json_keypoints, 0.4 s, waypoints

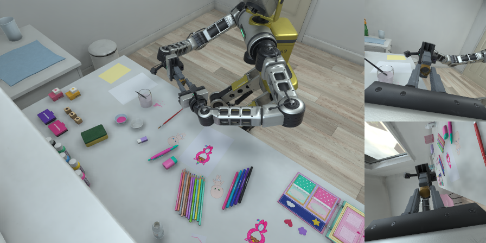R 414 263 158, -37 93 0, 0 0 -100, 27. L 407 281 159, 37 -93 0, -93 -37 0, 24. Camera 430 1083 837, -1 -65 -76, -100 3 -1
{"right": {"points": [458.4, 151.8, 158.8, 413.5, 263.2, 181.9, 413.7, 263.1, 134.9]}, "left": {"points": [361.6, 392.3, 159.8, 386.1, 272.7, 159.4, 427.2, 289.3, 159.3]}}

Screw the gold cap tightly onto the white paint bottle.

{"right": {"points": [458.3, 151.8, 159.0, 413.5, 263.2, 177.9, 413.6, 263.1, 139.6]}, "left": {"points": [361.6, 392.3, 160.6, 378.6, 269.7, 160.2, 434.6, 292.3, 160.1]}}
